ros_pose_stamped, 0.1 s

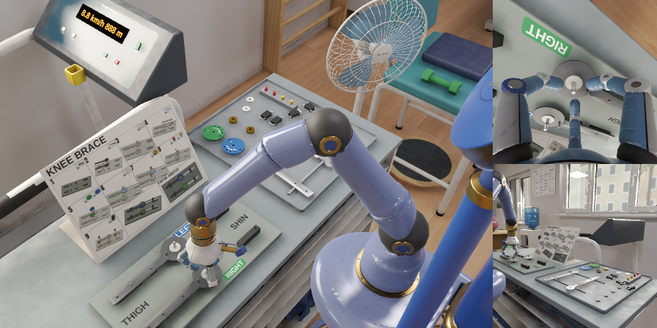R 413 296 54, 0 0 -100, 0 100 0, 38, tips 0 -27 132, 23 14 132, -23 13 132. Base. Camera -87 742 1138, 44 -53 -72, -76 -65 1
pose: {position: {x: 0.4126, y: 0.2957, z: 0.0536}, orientation: {x: 0.000, y: -1.000, z: 0.001, w: 0.000}}
gripper: {position: 0.0377}
thumb: {thumb_x: 0.0000, thumb_y: -0.0269, thumb_z: 0.1320}
index: {index_x: 0.0232, index_y: 0.0138, index_z: 0.1323}
middle: {middle_x: -0.0232, middle_y: 0.0134, middle_z: 0.1323}
base: {forward: 0.0000, left: 0.0000, turn_left: 0.000}

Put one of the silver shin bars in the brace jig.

pose: {position: {x: 0.4127, y: 0.2960, z: 0.0601}, orientation: {x: 0.000, y: -1.000, z: 0.000, w: 0.000}}
gripper: {position: 0.0374}
thumb: {thumb_x: 0.0000, thumb_y: -0.0273, thumb_z: 0.1320}
index: {index_x: 0.0234, index_y: 0.0131, index_z: 0.1322}
middle: {middle_x: -0.0232, middle_y: 0.0136, middle_z: 0.1322}
base: {forward: 0.0000, left: -0.0001, turn_left: 0.000}
